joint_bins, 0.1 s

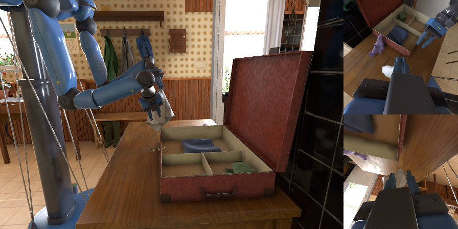R joints 4 2 107 36 -102 76, 469 -113 158, 12 57 -81, -92 -25 -30, 32. L joints 6 5 120 48 -99 -52, 503 96 283, 33 -71 -62, -90 -43 0, 2. Torso joints 705. Base. Camera 505 -1019 388, 5 97 -24, 100 -6 -2

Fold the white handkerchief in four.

124 127 132 120 129 121 87 131 125 128 126 131 126 0 128 128 128 128
